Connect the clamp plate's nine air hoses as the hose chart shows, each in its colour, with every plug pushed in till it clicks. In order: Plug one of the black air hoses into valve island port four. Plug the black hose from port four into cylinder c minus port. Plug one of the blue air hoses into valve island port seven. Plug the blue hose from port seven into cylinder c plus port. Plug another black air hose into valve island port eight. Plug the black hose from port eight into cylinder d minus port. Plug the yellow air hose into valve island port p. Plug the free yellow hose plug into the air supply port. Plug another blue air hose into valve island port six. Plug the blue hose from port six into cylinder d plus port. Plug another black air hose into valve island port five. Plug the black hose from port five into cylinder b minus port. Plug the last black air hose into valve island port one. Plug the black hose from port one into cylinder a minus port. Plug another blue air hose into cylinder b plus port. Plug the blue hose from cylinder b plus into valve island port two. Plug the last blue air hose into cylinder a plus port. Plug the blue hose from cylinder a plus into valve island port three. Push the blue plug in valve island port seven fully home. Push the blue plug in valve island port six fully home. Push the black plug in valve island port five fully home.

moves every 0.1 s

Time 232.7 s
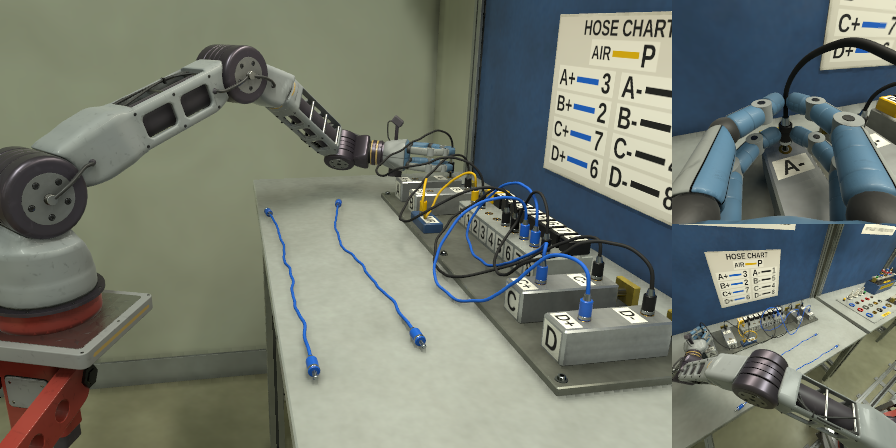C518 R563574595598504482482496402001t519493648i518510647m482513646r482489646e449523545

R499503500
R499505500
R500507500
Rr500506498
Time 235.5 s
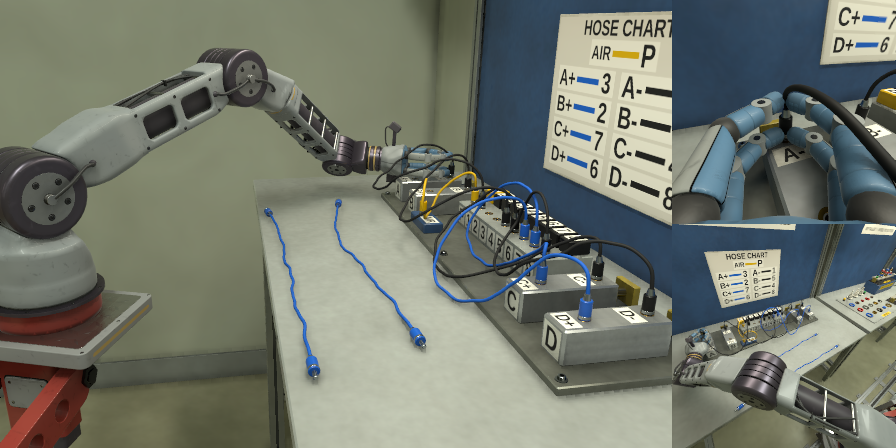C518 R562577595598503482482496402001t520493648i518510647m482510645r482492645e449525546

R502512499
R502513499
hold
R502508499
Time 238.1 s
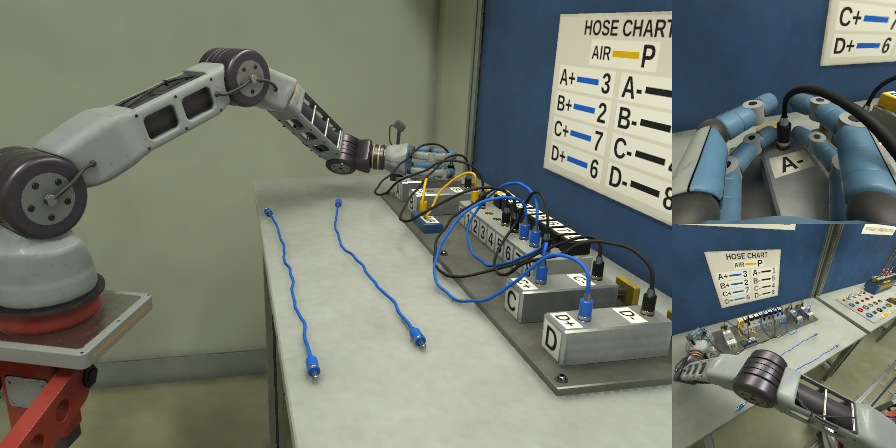C518 R564577594598504482482496402010t519487647i518513646m482514646r482485648e450524545

R500500500t500505500i500495500m500501500r500500499
Rt500505500i500495500m500501500
Rt500505500i500495500
Rt500505500i500495500
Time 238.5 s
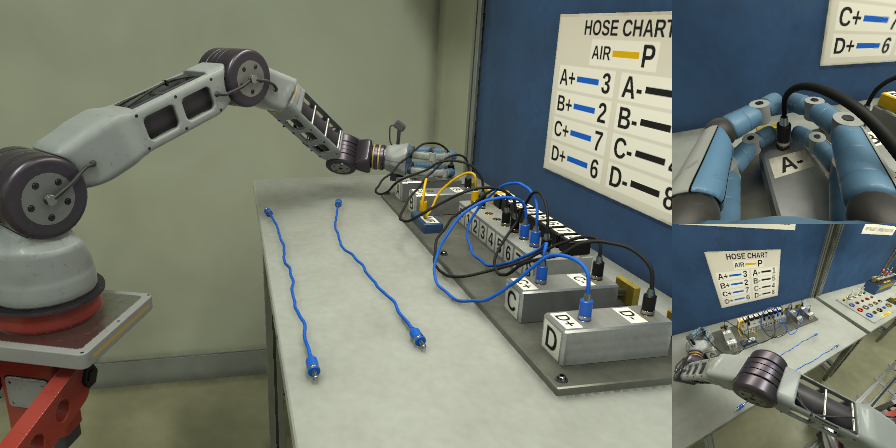C518 R564577594598504482482496402000t519493647i518509647m482515647r482484647e450524545

Rt500506500i500494500
Rt500507499i500493499
R500502500t500508496i500489495m500491497r500510497
R500503500t499519490i500474486m500477490r500524490
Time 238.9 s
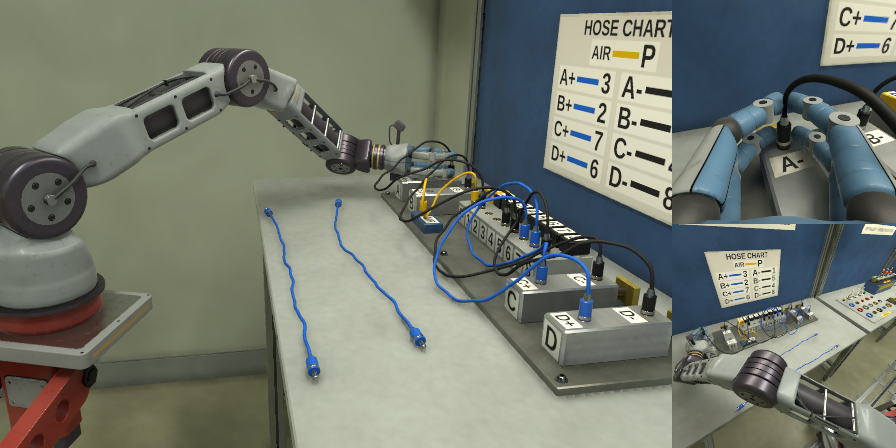C518 R564577594598504482482496402000t519495648i518508648m482514646r482485647e450524545

R501505500t499527483i500463475m500466481r500535480
R500507500t499527483i500462474m500464479r500536478
R500509499m500465479
R500511499
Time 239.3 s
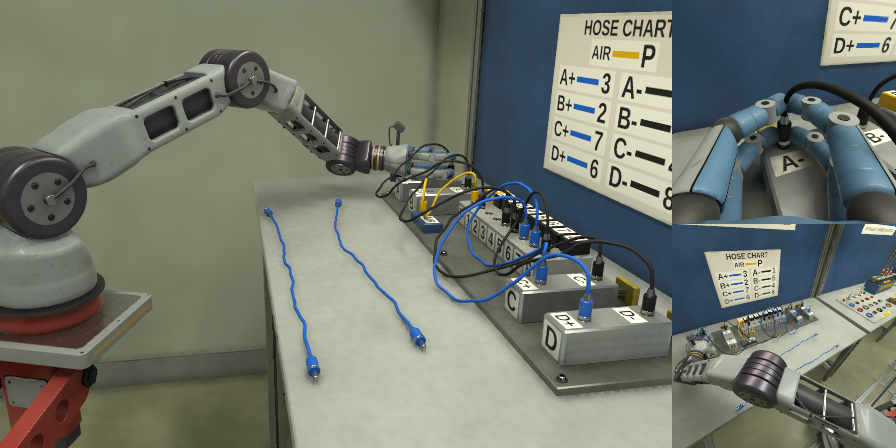C518 R564577594598503482482496402000t519497647i518506647m482512646r482488646e450525545

R500512500
hold
hold
hold
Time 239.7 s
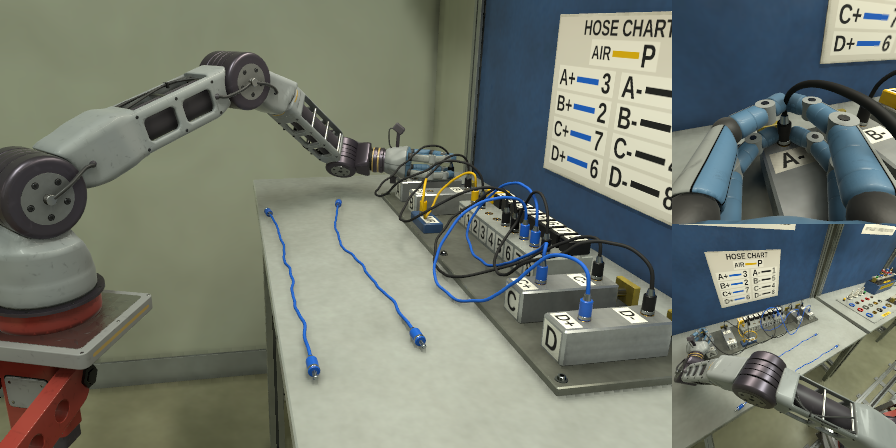C518 R564578594598503482482496402000t519497647i518507647m482512646r482488646e450526546

hold
hold
R501504499t500521486i500467478m500469482r500531482
R501501499t500506494i500485490m500484492r500517492
Rt500490499i500505498m500501499r500500499
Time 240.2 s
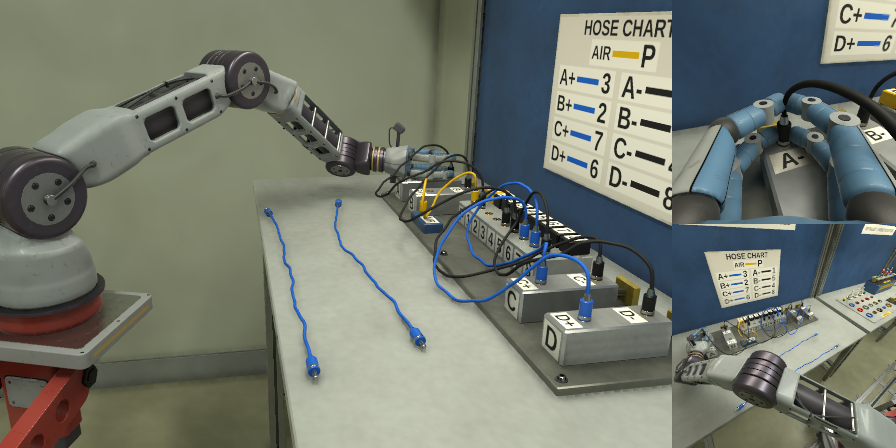C518 R564578594598504482482496402000t519495646i518506646m482512646r482487646e450525545

R498500501t500486500i500512500m500506501r500495500
R486497504t499485501i500514501m500507501r500495500
R473492511t500492501i500511501m500506501r500496500
R467486526t500498501i500504501m500502501r500498501
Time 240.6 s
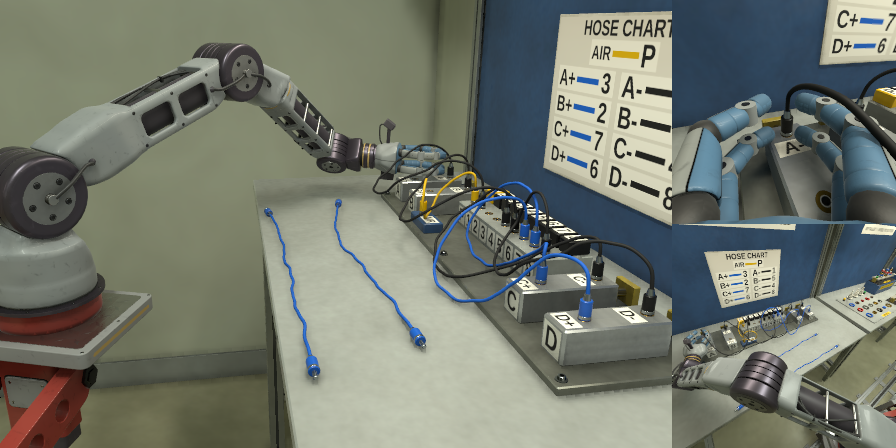C518 R557576597598504483483496402023t519481646i518519646m482519647r482482646e447522546

R466484540t500501500i500500501
R469476544i500498500m500499500
R472468538501500501500r500501500
R467466516505501507500
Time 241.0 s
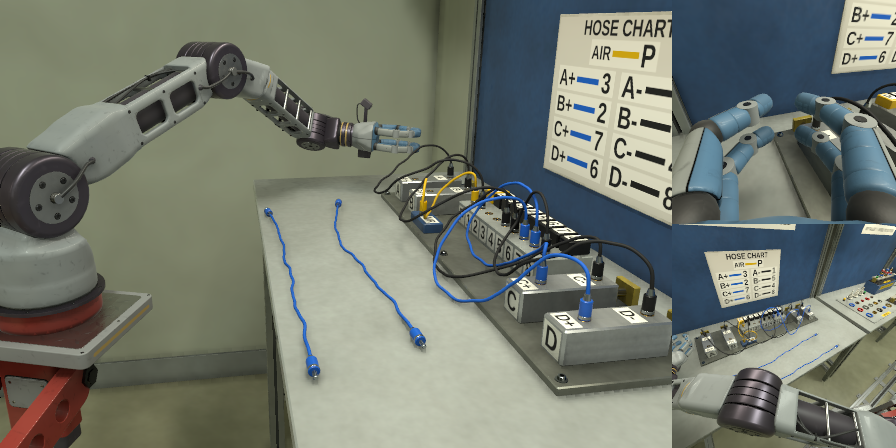C518 R544565614598506482482497402020t518482646i518518647m482518647r482482647e438522553

R458469494509503514500
R450476479513505520500
R447489474516507524500
R447495472519509525500
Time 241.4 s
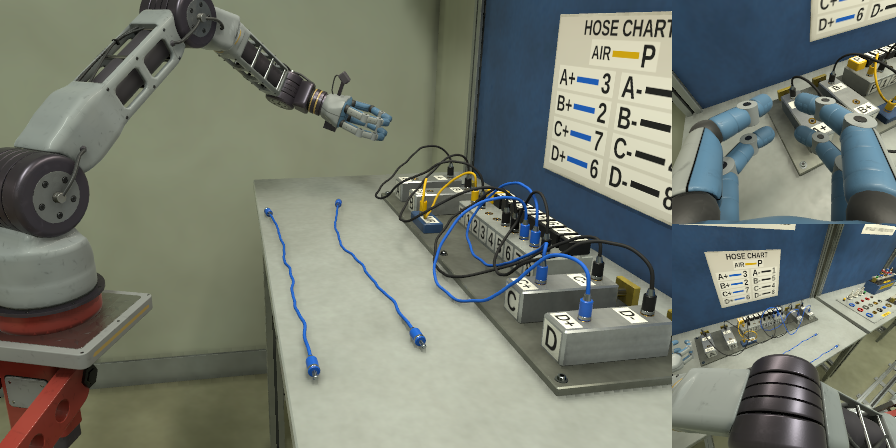C518 R523558605591537479474510404020t518482646i518518647m482518647r482482647e426498545

R449500472520511525500
R451502474521512525500
R453504475521514525500
R455507475520515525500
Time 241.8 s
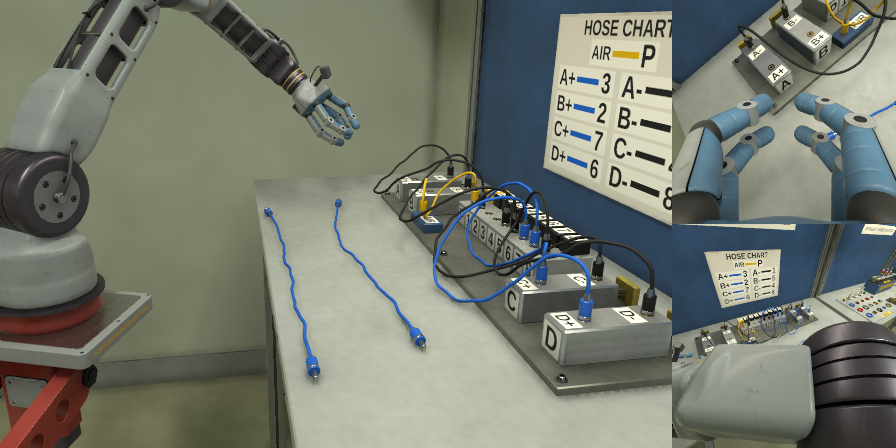C518 R502560594569570482452525416020t518482646i518518647m482518647r482482647e418480532

R456510475520516525500
R457513475519517525500
R457515475518519524500
R456517475516520524500
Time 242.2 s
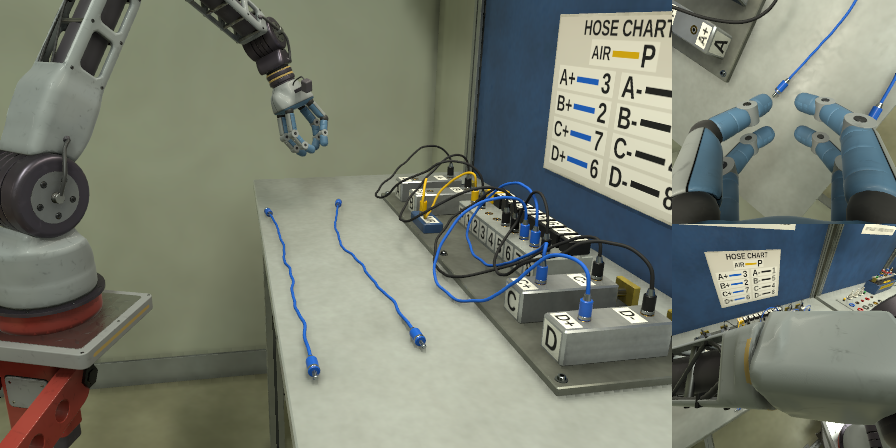C518 R483566584538592491425525438020t518482646i518518647m482518647r482482647e414471519

R455519473515521524500
R455524473512520524500
R457528475508519522500
R468530482504515516500
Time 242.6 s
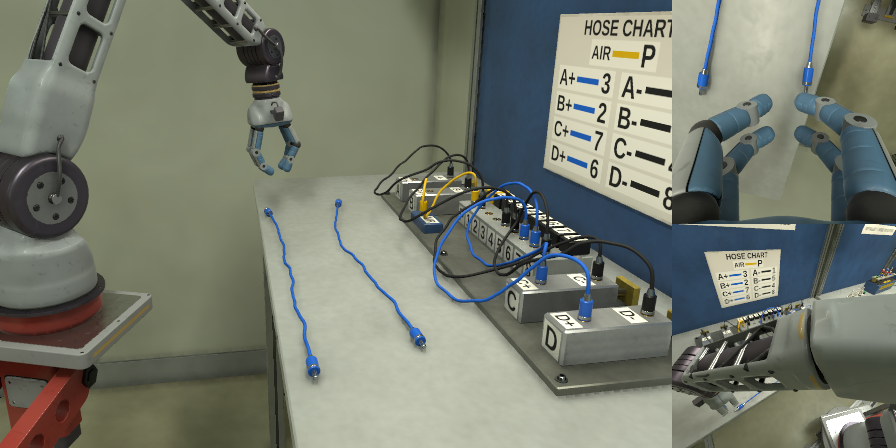C518 R463576574507600499407506464020t518482646i518518647m482518647r482482647e412466509

R480528487502510510500
R490518493501504506500
hold
hold
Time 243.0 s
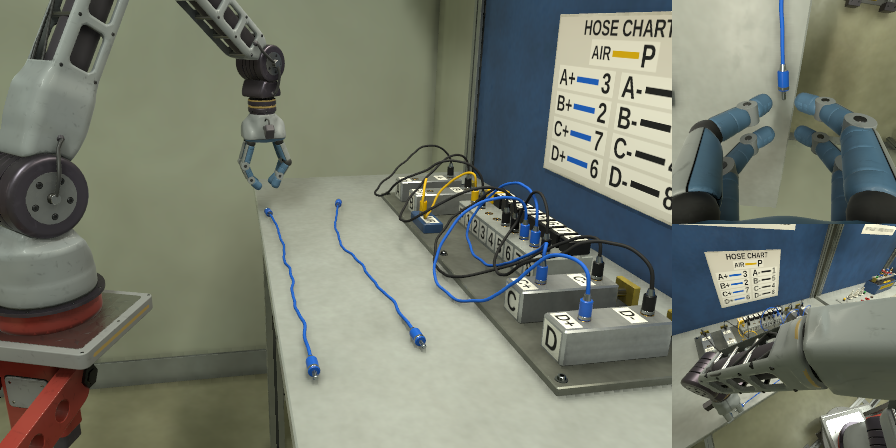C518 R459582572500600501405500469020t518482646i518518647m482518647r482482647e413466509

hold
R504508491499501500500
R507516481
R509522477499500499500
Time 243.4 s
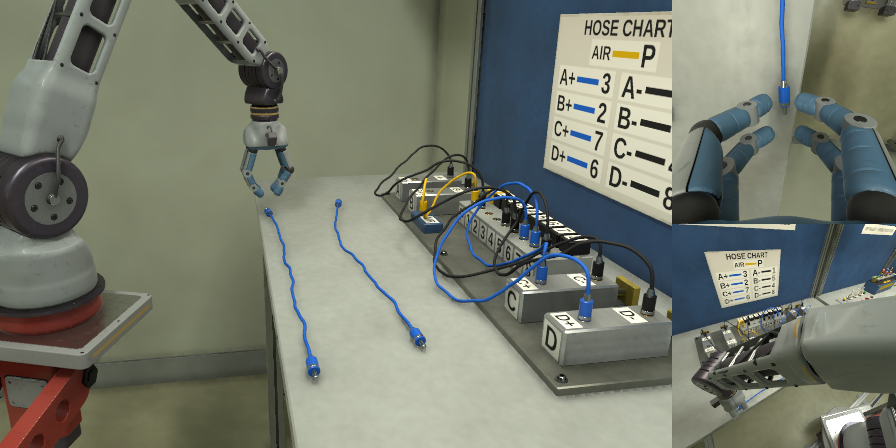C518 R461586567500600500405500470020t518482646i518518647m482518647r482482647e414466509

R508524479499499499500
R505525487
R502522495
R500514499
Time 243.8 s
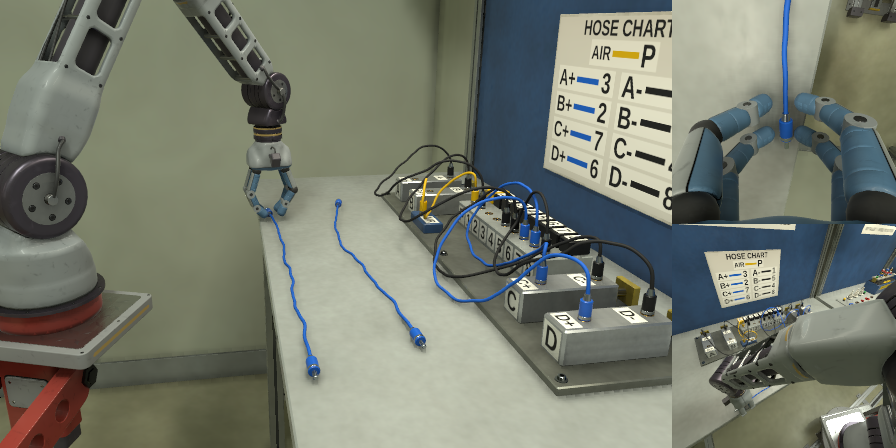C518 R463596562500600499405500469020t518482646i518518647m482518647r482482647e418468511

hold
hold
hold
R500501501
R500502502t500501500i500498500m500498500r500503500
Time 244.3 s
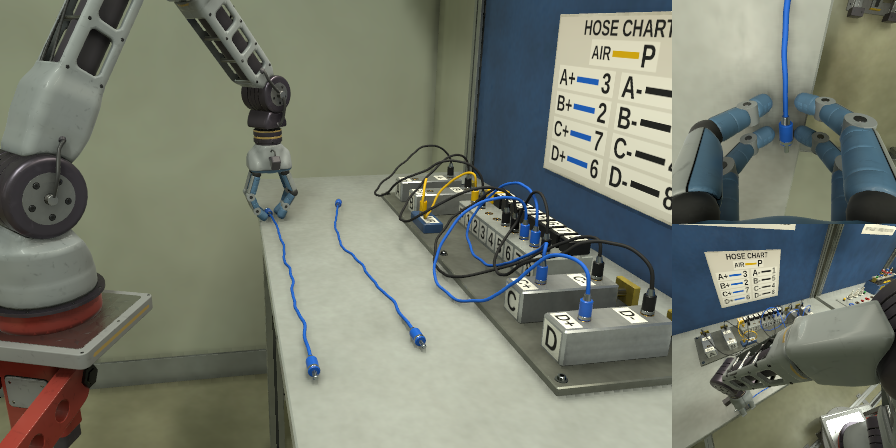C518 R463597563500600499405500469020t518482646i518518647m482518647r482482647e419469511

Rt500504500i500495500m500495500r500506500
Rm500495500
Rt500504500i500495500m500495500r500506500
Rt500504500i500495500m500499500r500501500
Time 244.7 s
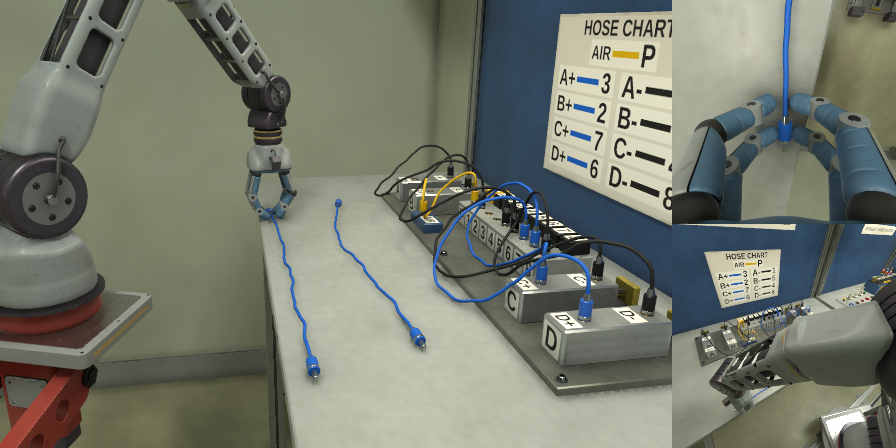C518 R463597563501600499405500469010t518486646i518513647m482515647r482486647e419469511

Rt500504500i500495500
Rt500504500i500495500
Rt500504501i500495500
Rt500504501i500495500
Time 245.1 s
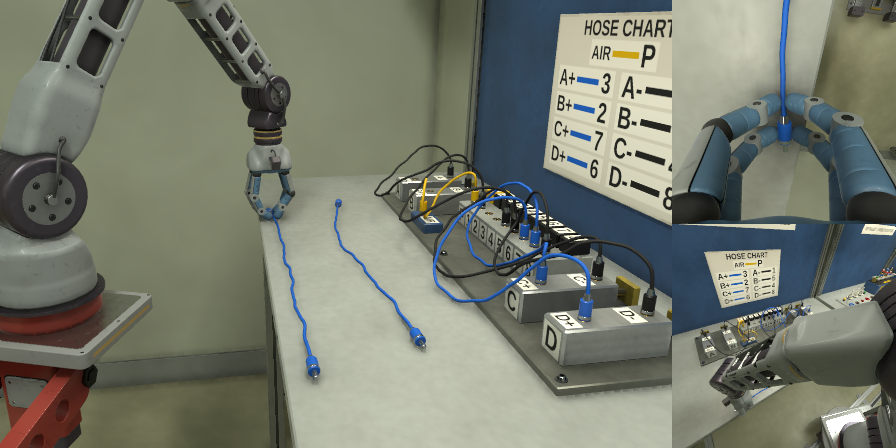C518 R463597563501600499405500469002t518491647i518509647m482515647r482486647e419469511

Rt500505500i500494500
Rt500507499i500493499
Rt500506497i500493497m500494498r500506498
Rt500511495i500486493m500487495r500513495
